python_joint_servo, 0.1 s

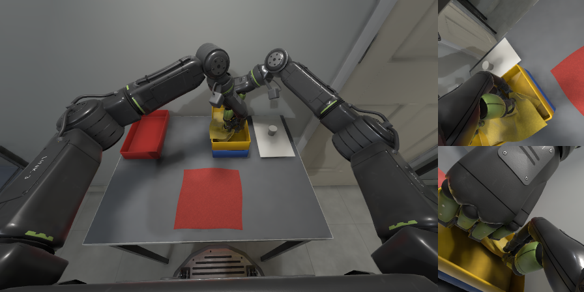R joints 75 23 -61 61 102 -70 -63, 605 -51 97, 17 18 -97, 0 98 18, 0, tips 16 34 124, 21 48 125, 4 46 125, -13 47 122, -27 49 109. L joints 83 9 -72 77 84 -85 -27, 496 -40 100, 7 29 -95, 0 96 29, 0, tips 18 -55 121, 20 -71 125, 5 -44 124, -13 -56 122, -27 -57 109. Torso joints 309. Base. Camera 100 -3 490, 63 -2 -77, -3 -100 0
right.servo_j([1.305, 0.399, -1.060, 1.072, 1.779, -1.215, -1.099])
right.gripper.move(0.000)
right.move_thumb(0.016, 0.034, 0.124)
right.move_index(0.021, 0.048, 0.125)
right.move_middle(0.004, 0.046, 0.125)
right.move_ring(-0.013, 0.047, 0.122)
right.move_little(-0.027, 0.049, 0.109)
left.servo_j([1.445, 0.164, -1.261, 1.338, 1.472, -1.476, -0.467])
left.gripper.move(0.000)
left.move_thumb(0.018, -0.055, 0.121)
left.move_index(0.020, -0.071, 0.125)
left.move_middle(0.005, -0.044, 0.124)
left.move_ring(-0.013, -0.056, 0.122)
left.move_little(-0.027, -0.057, 0.109)
torso.move(0.309)
base.move(0.000, 0.000, 0.000)

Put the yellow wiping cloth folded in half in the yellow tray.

right.servo_j([1.278, 0.416, -1.044, 1.078, 1.792, -1.208, -1.127])
right.move_thumb(0.017, 0.049, 0.118)
right.move_index(0.020, 0.038, 0.121)
right.move_middle(0.004, 0.043, 0.123)
right.move_little(-0.027, 0.050, 0.109)
left.servo_j([1.450, 0.124, -1.287, 1.297, 1.455, -1.488, -0.465])
left.move_thumb(0.017, -0.061, 0.117)
left.move_index(0.020, -0.067, 0.124)
left.move_middle(0.005, -0.042, 0.123)
